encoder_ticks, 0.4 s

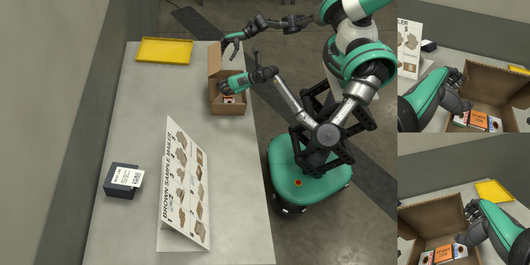R joints 40 36 -34 117 25 -73 92, 563 -89 185, 34 62 -71, 87 -49 0, 56, tips 15 14 124, 20 91 120, 4 79 125, -12 75 122, -28 78 109. L joints 43 41 -38 118 28 -70 96, 563 96 185, 34 -62 -71, -87 -49 0, 53, tips 15 -15 124, 20 -88 123, 4 -78 125, -12 -76 122, -27 -79 110. Torso joints 291. Base. Camera 678 1224 1208, 1 -63 -77, -100 -1 0
2502,2458,1661,3382,2335,1223,3092,56,15,14,124,20,91,120,4,79,125,-12,75,122,-28,78,109,2539,2516,1614,3385,2367,1251,3135,53,15,-15,124,20,-88,123,4,-78,125,-12,-76,122,-27,-79,110,291,0,0,2048

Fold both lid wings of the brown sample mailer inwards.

2516,2585,1739,3215,2770,1402,2662,54,15,13,124,21,82,124,4,81,125,-12,81,121,-28,82,109,2553,2641,1679,3216,2809,1444,2684,54,15,-13,124,21,-82,124,4,-80,125,-12,-80,121,-27,-83,109,291,0,0,2048
